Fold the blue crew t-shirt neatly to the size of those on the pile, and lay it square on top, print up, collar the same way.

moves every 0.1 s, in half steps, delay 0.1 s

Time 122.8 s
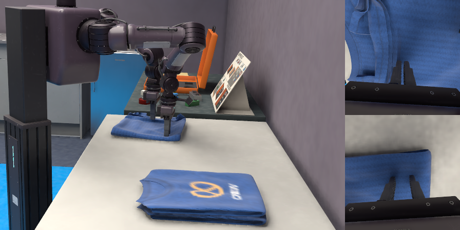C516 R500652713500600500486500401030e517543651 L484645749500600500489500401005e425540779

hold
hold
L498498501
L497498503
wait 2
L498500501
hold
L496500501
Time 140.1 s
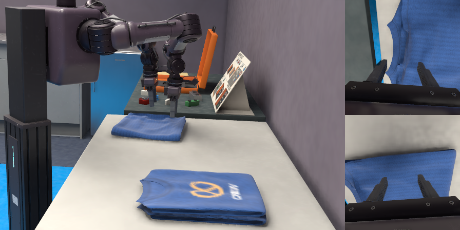C516 R507636737499600500486500401066e513536669 L481634776510599501489502401066e409531791

R519496583 L434506499498500512500
R515498569 L449504497498500512500
R514502552 L464504495
R511502539 L474506496e493498504
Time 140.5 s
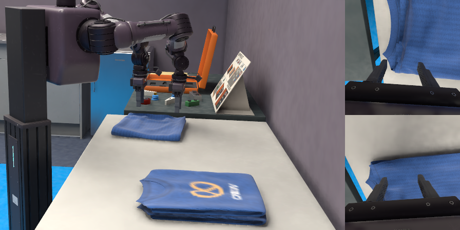C516 R511636756499600499487499401066e505538687 L466635776501600500489500401066e403530795

R509506532 L480508496499500502500
R508510528 L484508497
R506512521 L488510498
R504510516 L490510497
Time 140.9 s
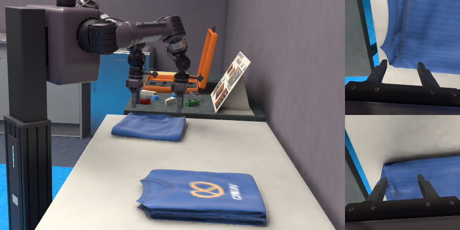C516 R514638764500600500486500401066e499541695 L462637775500600499489499401066e401530796

R503510511 L493508496
R503508505 L497506497
R500504500 L499504498
hold
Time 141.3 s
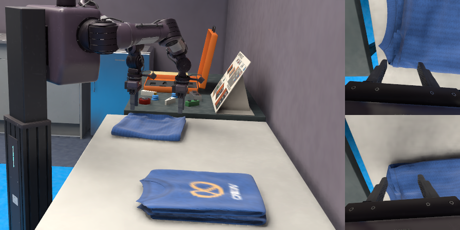C516 R515640768500600500487500401066e496544699 L460639775500600499489499401066e401531796

hold
hold
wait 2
R498498493 L499498496
hold
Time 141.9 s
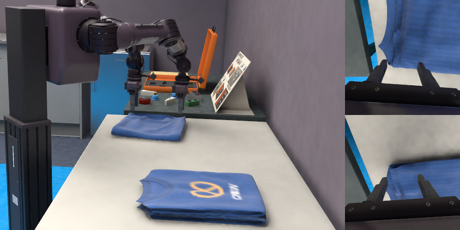C516 R515640768500600500487500401066e495544699 L460640775500600499489499401066e401531796

hold
hold
R497504495 L499506498498500499500
R497510495 L497512497496500499500
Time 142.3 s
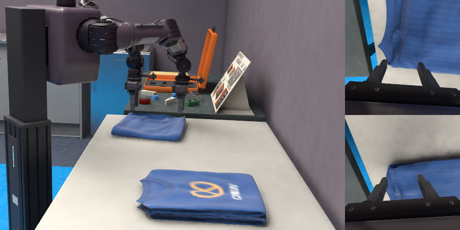C516 R515641767500600500487500401066e496544699 L460640775500600499489499401066e401531796

R497514495 L497514497496500499500
R497514497 L497514497496500499500
R497514495 L497516497496500501500
R497516495 L497516497494500500500
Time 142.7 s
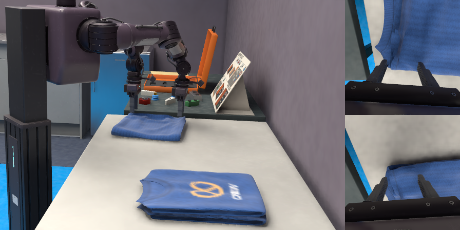C516 R515644767500600500486500401066e496546699 L460643775500600496489496401066e400533797

R499518496 L497516495
R499516496 L499518498496500499500
R499514496 L499518498
R497516495 L499516498
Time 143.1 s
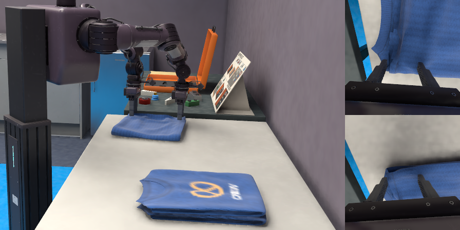C516 R515648767500600500487500401066e495548700 L460648774501600492489492401066e400536798

R497516495 L499516498
R499514496 L499514498
R499512498 L501512498
R497510497 L499510498
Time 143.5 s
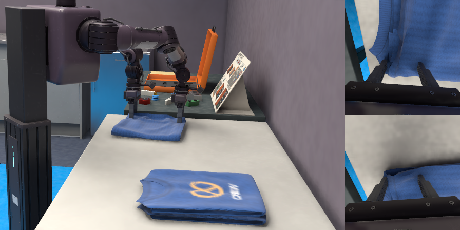C516 R515651767500600500486500401066e494551700 L460651774501600492489492401066e401539798

hold
hold
hold
R499504496502500501497 L499504498501500502497
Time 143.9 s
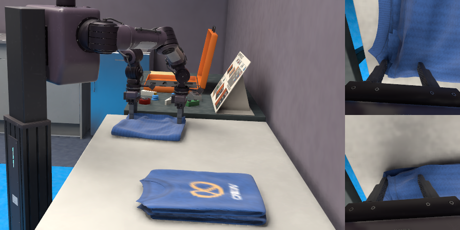C516 R515652767500600500487500401066e493552701 L460652774501600492489492401066e401540798

L498506499
R499504498 L498506499500500500500e507500496
R499504498
R499504498500500500497 L498506499502500501497
